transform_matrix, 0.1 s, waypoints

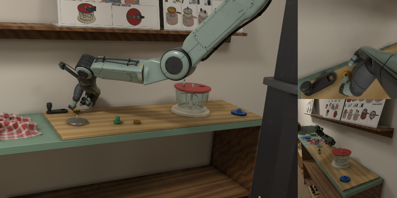R 689 384 852, 30 27 -91, 68 -73 0, 22, tips 22 27 129, 22 85 130, 8 52 90, -13 48 79. Camera -775 794 1303, 86 -43 -25, -43 -90 7
matrix: 0.666 0.684 0.297 0.689 0.627 -0.729 0.275 0.384 0.404 0.003 -0.915 0.852; gripper: 0.022; thumb: 0.022 0.027 0.129; index: 0.022 0.085 0.130; middle: 0.008 0.052 0.090; ring: -0.013 0.048 0.079

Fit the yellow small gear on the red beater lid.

matrix: 0.666 0.684 0.299 0.691 0.624 -0.730 0.279 0.387 0.409 0.000 -0.913 0.850; thumb: 0.022 0.028 0.129; middle: 0.008 0.052 0.089
